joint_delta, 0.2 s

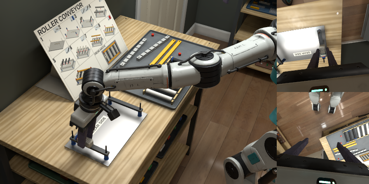R joints 116 4 -91 74 115 -97 72, 440 33 1103, 0 0 -100, 0 100 0, 128. L joints 102 97 -113 36 103 -74 -30, 202 845 877, 15 9 -98, -53 85 0, 29. Torso joints 354. Base. Camera -530 1118 1732, 65 -41 -64, -51 -86 4

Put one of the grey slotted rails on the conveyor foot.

L503509547516455475513508 B500500500
